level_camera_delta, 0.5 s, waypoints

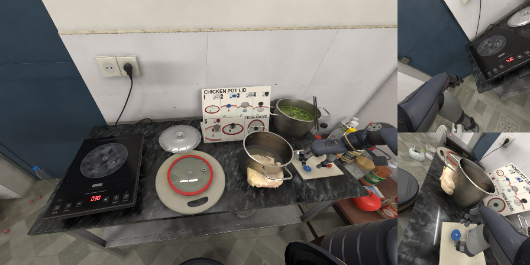R 472 523 369, 0 100 0, -93 0 36, 40, tips 15 19 124, 24 74 125, 6 74 125, -10 40 66, -21 39 60. L -524 367 51, 0 100 0, 31 0 -95, 96, tips 15 12 123, 21 -106 124, 4 -106 125, -13 -107 122, -28 -104 102. Base. Head -18 43. Camera 580, 0 68 73, 100 0 0

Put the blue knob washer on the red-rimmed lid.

R501532503t500500500i500500500m501500500r500500501l501500500 L500500500 B500500500
